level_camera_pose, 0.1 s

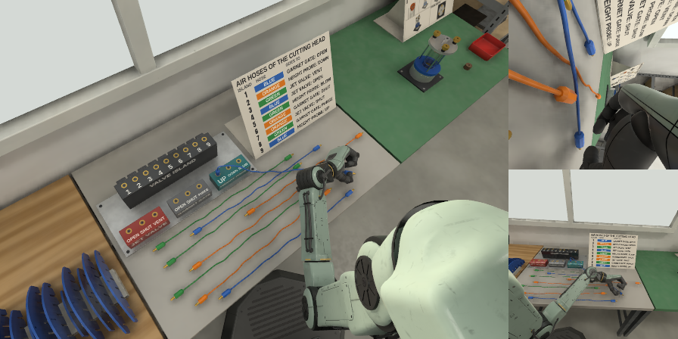R 418 920 502, 82 57 -6, 12 -8 99, 11, tips 22 35 128, 23 78 131, 8 53 90, -13 48 80. Base. Camera 948, 7 88 47, 100 -7 0
R604730376582557494512492599011t500500500i500500500m500500500r500500500 B500500500

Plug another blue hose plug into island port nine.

R604730376582557494512492599010t500501500i500498500r500500499
